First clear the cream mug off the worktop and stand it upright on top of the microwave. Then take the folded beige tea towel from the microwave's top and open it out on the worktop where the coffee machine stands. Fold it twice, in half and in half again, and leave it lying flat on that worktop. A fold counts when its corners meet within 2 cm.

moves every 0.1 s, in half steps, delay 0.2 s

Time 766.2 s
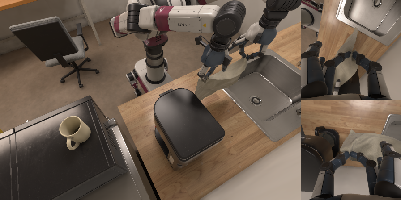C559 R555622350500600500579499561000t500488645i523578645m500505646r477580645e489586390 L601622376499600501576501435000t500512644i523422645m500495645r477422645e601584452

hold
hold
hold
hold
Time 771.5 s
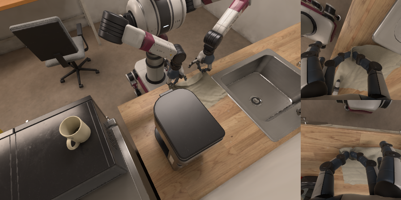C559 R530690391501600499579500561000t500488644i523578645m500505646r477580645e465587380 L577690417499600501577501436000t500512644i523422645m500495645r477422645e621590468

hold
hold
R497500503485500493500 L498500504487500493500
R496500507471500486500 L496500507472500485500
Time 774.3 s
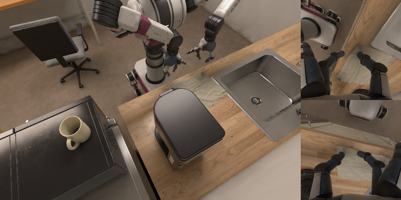C559 R527676403501600498568501573033t500474645i523602629m500525647r477602629e460576388 L580676428500600498576499435033t500526645i523401632m500475646r477397629e623581485

R529446487500494500500 L547436436499510499500
R529452489500494500500 L547442433499510499500
R527458491499494501500 L546446429500508497500
R524464494499494501500 L542452430500506497500
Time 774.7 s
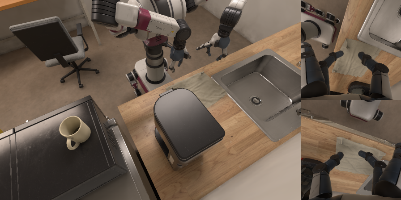C559 R533663400500600500563500578038t500472645i523602629m500527647r477602629e460575389 L589661417499600500572501430037t500528645i523401633m500473647r477397629e623581485

R516478496 L524472455499504499500
hold
L501498499
hold
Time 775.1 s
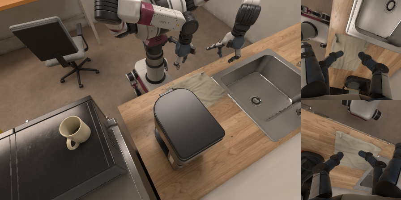C559 R538655399500600500560500580038t500471645i523602629m500527647r477602629e462573390 L597652404499600501568501427038t500528645i523401633m500473647r477397629e621581479

hold
hold
R500530465501496499500t500504500m500495500e496526476 L492534491500490500500t500495500m500504500
R500558431501490499500t500512500m500487500e497546459 L482568481500480500500t500487500m500512500
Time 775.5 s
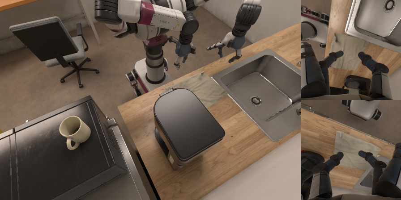C559 R538655399500600500560500580038t500471645i523602629m500527647r477602629e462573390 L597651403500600500568500427038t500528645i523401633m500473647r477397629e621581479

R498574414501488499500t500512500e500554456 L478588474501474501500
R497574418500486500500t500503500m500496499e501554460 L477586478501472501500t500497499i500496497m500503499
R493576429499484499500t500508498i500497503m500488496r500497503 L478586485500470500500t500492497i500498498m500511496r500503503
R492580436499484499500t500502500i500501500m500496499r500500499 L478588485499466501500t500497499i500497497m500503499r500501500
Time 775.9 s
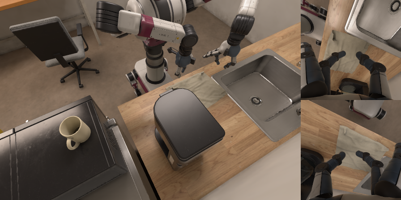C559 R538665387500600501556499583022t500479645i523602629m500518647r477602629e462581384 L594663400500600501577501436021t500520645i523401633m500481647r477397629e619584473

R492580447500484497500t500508498i500497503m500489497r500497502 L481586485499464501500t500491498i500500499m500511497r500503503
R492574466500484497500t500501501i500501499m500503502r500501499 L486578491500466500500t500488496i500506505m500515494r500504504
R489564488499488499500t500503499i500499500m500496499r500502498 L489566503499478501500t500501501i500498499m500498502r500497497
R487556507t500499501i500503497m500505502e500524489 L490556512499492501500t500500501i500499499m500499501r500497497
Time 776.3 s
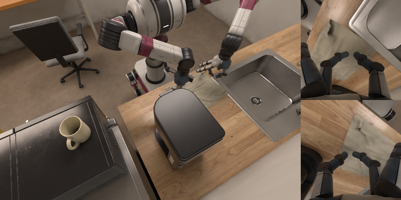C559 R536680374500600502547499588010t500483644i523602629m500511645r477601631e463593376 L590680397499600501589501454010t500516644i523399631m500487645r477399631e617589463

R484550521i500504496r500504496e499522490 L487548524t500506502i500496497m500491504r500496496
R479542528i500504496e499510496 L481542532m500495502
R481526529e496502498 L479526536t500503501
R484510532i500504496e496496501 L481512538e504498507
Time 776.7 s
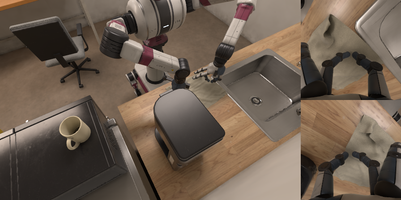C559 R533695374501600502540498591009t500485645i523599632m500512646r477599633e463599374 L587695399499600500594502466004t500512644i523399631m500490645r477399630e616593459

R485502531i500504496 L482502536e504490513
R484502529i500504496 L482500536e500488511
R482500531 L481500535
R481500535 L479500536
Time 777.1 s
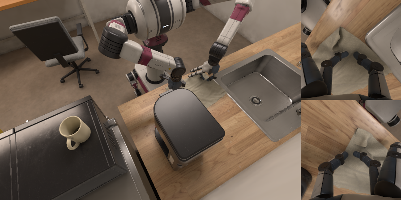C559 R530699380501600501541498591011t500484645i523599633m500513646r477599633e462598374 L583699407499600500594501466011t500515645i523397629m500487646r477398629e616592460

R483500535 L482498536
R481500535i500504496 L482500536
R481500535501500501500 L481500535
R482500533 L481500532
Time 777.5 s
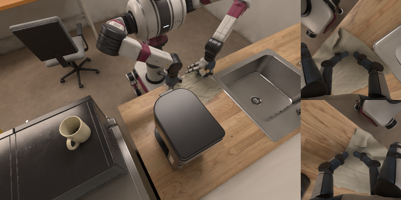C559 R526699387501600501541499591011t500484645i523598633m500513646r477599633e461595375 L579699414499600500594501466011t500516645i523397629m500486646r477398629e616588462

R490500521 L490500521
Ri500504496
R500500500
hold
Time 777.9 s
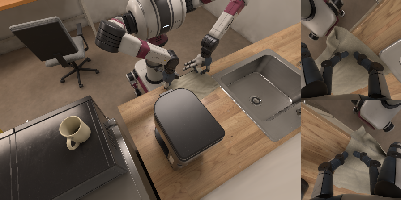C559 R522699394501600501541499591011t500484645i523598633m500513646r477599633e460593376 L575699421499600500594501466011t500516645i523397629m500486646r477398629e614585464

hold
Ri500506494
hold
Ri500504496
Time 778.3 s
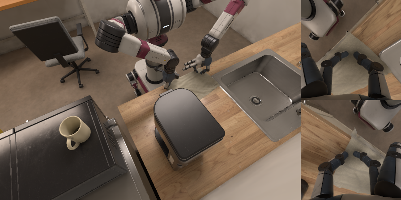C559 R522699394501600501541498591011t500484645i523598633m500513646r477599633e460593376 L575699421499600500594501466011t500516645i523397629m500486646r477398629e615585464

Ri500504496
hold
Ri500504496
hold
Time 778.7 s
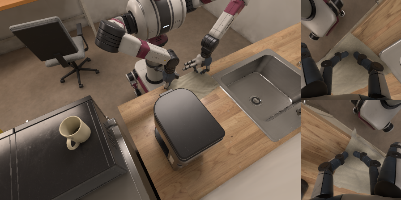C559 R522699394501600502541498591011t500484645i523598633m500513646r477599633e460593376 L575699421499600500594502466011t500516645i523397629m500486646r477398629e615585464

hold
hold
Ri500504496
hold
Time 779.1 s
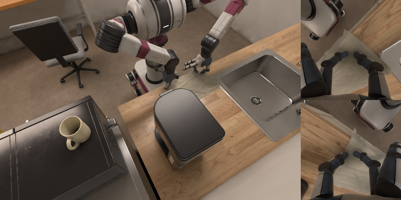C559 R522699394501600502541498591011t500484645i523598633m500513646r477599633e460593376 L575699421498600500594502466011t500516645i523397629m500486646r477398629e615585464

hold
hold
Ri500506494
hold
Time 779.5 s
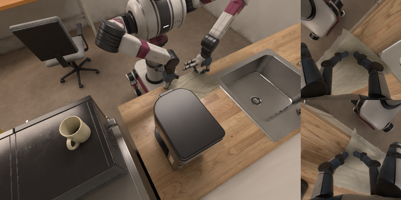C559 R522699394501600502541498591011t500484645i523598633m500513646r477599633e460593376 L575699421498600500594502466011t500516645i523397629m500486646r477398629e615585464

Ri500504496
Ri500504496
hold
Ri500504496
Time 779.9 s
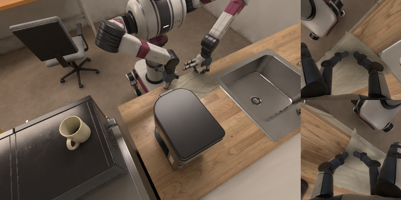C559 R522699394501600502541498591011t500484645i523599632m500513646r477599633e460593376 L575699421499600500594502466011t500516645i523397629m500486646r477398629e615585464

hold
hold
hold
Ri500504496
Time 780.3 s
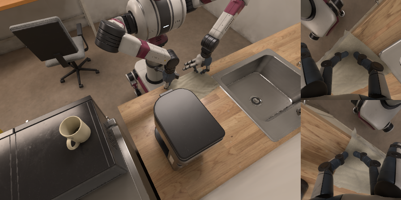C559 R522699394501600502541498591011t500484645i523598633m500513646r477599633e460593376 L575699421499600500594502466011t500516645i523397629m500486646r477398629e615585464

hold
hold
hold
Ri500506494
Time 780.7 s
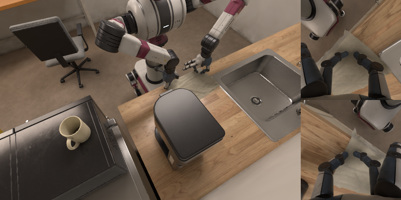C559 R522699394501600502541498591011t500484645i523598633m500513646r477599633e460593376 L575699421499600500594502466011t500516645i523397629m500486646r477398629e615585464

hold
Ri500504496
Ri500504496
hold
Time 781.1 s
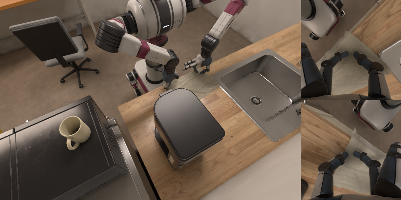C559 R522699394501600502541498591011t500484645i523599633m500513646r477599633e460593376 L575699421498600500594502466011t500516645i523397629m500486646r477398629e615585464

R501502499i500504496 L500502497
R503504494 L503506492
R505506485 L508506482
R511506473500502500500 L514506471500502500500
R514504465500506500500i500504496e497516491 L518506461500504500500t500502501
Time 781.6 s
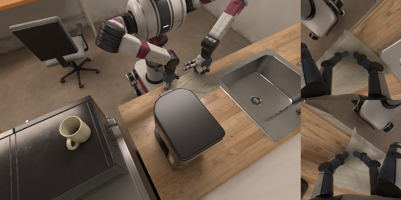C559 R523699393501600501541498591011t500485645i523598633m500513646r477599633e461593376 L576699420499600500594501466011t500515644i523397629m500486646r477398629e615586463

R515504461500506500500t500498501 L521504455500506500500
R517504459500506500500t500497501 L521504452500506500500m500499501
R517504462500506500500m500501500 L521504452500506500500t500504502
R517504462t500496501i500504496 L521504452500506500500
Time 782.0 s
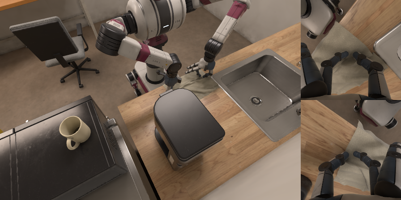C559 R526699386501600501544498590010t500486644i523598633m500514646r477599633e460595375 L579699412499600500593502463009t500514644i523397629m500487646r477398629e615589461

R517504462500504500500 L521506452500504500500
R517504462500504500500t500496502 L522506454500504500500
R515504464500504500500 L522506454500504500500t500504501
R514494468500504500500t500488501i500504496m500508500 L520496460500504500500t500511501m500493500
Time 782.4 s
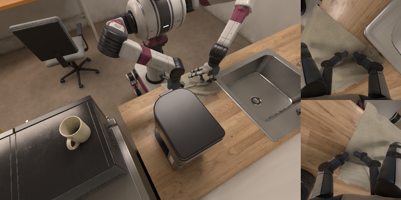C559 R529699379501600501546498589011t500485644i523598633m500514646r477599633e462597374 L583699403498600501592502460011t500514645i523397629m500486647r477398629e616594458

R507468485t500480501m500513500e491492503 L513470473t500520501m500484500
R504438502500504500500t500483500e481474509 L507440485499496499500m500486499
R502416514499512499500t500493499e481458518 L505416485499486499500t500508500m500492500
R504412524499518501500t500500499i500504496e484450524 L508410476499480499500t500501499m500498500
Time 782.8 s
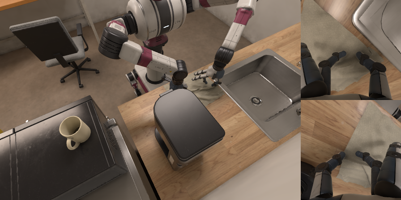C559 R531695373501600502549498587031t500474646i523597634m500522646r477599633e462598374 L587695395498600501591502458031t500526646i523397629m500477647r477398629e616596456

R508414529499518501500 L514414462500478500500t500497499
R510418534499518501500t500502500 L517418454501478499500m500501500
R512418539500518500500 L517418448500478497500
R512420544501516501500i500504497 L517420445499480499500
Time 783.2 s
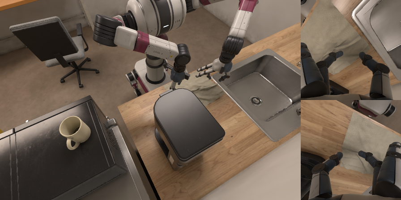C559 R533676378501600500559499581039t500470645i523597634m500527646r477599633e459588379 L589676389499600500596501471040t500530645i523397629m500472647r477398629e613589459

R513424546501516501500e503462530 L519424444499482499500
R512438539501512501500e504472524 L517440451500486500500
R506468521501506501500i500504496 L508468471500492500500
hold
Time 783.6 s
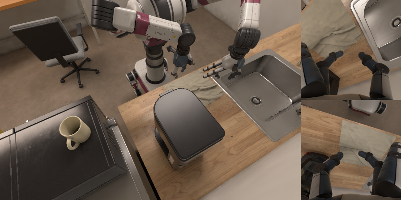C559 R535661387501600500568500574038t500471645i523598633m500527646r477599633e459578386 L593661378499600500599500484038t500529645i523397629m500473647r477398629e607587455

Ri500504497
R500500497500500500500
R499500499
Ri500501499
